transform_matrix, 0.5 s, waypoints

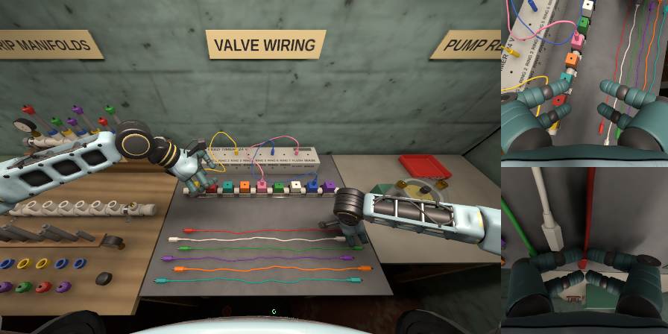R 351 -350 1, 4 -43 -90, 100 10 0, 3, tips 18 -9 107, 19 10 107, -19 9 109, -19 -8 109. L 435 113 189, 15 -57 -81, -97 -26 0, 35, tips 19 26 110, 19 -25 110, -19 -26 110, -19 26 110. Base. Head 0 49. Camera 130 1 589, 66 0 -75, 0 -100 0
right matrix: -0.090 0.995 0.040 0.351 0.896 0.098 -0.432 -0.350 -0.434 -0.003 -0.901 0.001; gripper: 0.003; thumb: 0.018 -0.009 0.107; index: 0.019 0.010 0.107; middle: -0.019 0.009 0.109; ring: -0.019 -0.008 0.109
left matrix: 0.209 -0.966 0.153 0.435 -0.782 -0.259 -0.567 0.113 0.588 -0.001 -0.809 0.189; gripper: 0.035; thumb: 0.019 0.026 0.110; index: 0.019 -0.025 0.110; middle: -0.019 -0.026 0.110; ring: -0.019 0.026 0.110
base: 0.000 0.000 0.000
head: -0.001 0.850

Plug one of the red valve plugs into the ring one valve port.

right matrix: -0.078 0.996 0.043 0.351 0.897 0.089 -0.432 -0.351 -0.435 0.005 -0.901 -0.003; gripper: 0.007; thumb: 0.018 -0.011 0.109; index: 0.019 0.012 0.109; middle: -0.019 0.001 0.109; ring: -0.019 -0.002 0.109
left matrix: 0.210 -0.966 0.153 0.435 -0.782 -0.260 -0.567 0.112 0.587 -0.001 -0.809 0.189; index: 0.019 -0.027 0.110; middle: -0.019 -0.026 0.109; ring: -0.019 0.026 0.109
